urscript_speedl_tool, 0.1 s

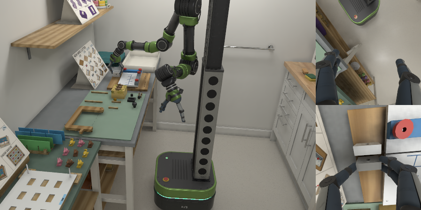R -316 885 2284, 3 100 -1, 100 -3 -4, 48, tips 0 -33 144, 12 32 146, -12 34 146. L 102 781 1405, 1 100 6, 75 4 -66, 126, tips 0 75 145, 12 -74 147, -12 -74 147. Base. Camera 949, 1 46 89, 100 -3 0

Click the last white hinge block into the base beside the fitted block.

speedl(in_tool([0.000, 0.000, 0.000, 0.00, 0.00, 0.00]), a=5) # right
rq_move(186) # right
set_thumb([0.000, 0.000, 0.000]) # right
set_index([0.000, 0.000, 0.000]) # right
set_middle([0.000, 0.000, 0.000]) # right
speedl(in_tool([0.000, 0.000, 0.000, 0.00, 0.00, 0.00]), a=5) # left
rq_move(0) # left
set_thumb([0.000, 0.000, 0.000]) # left
set_index([0.000, 0.000, 0.000]) # left
set_middle([0.000, 0.000, 0.000]) # left
set_base([0.000, 0.000, 0.00])
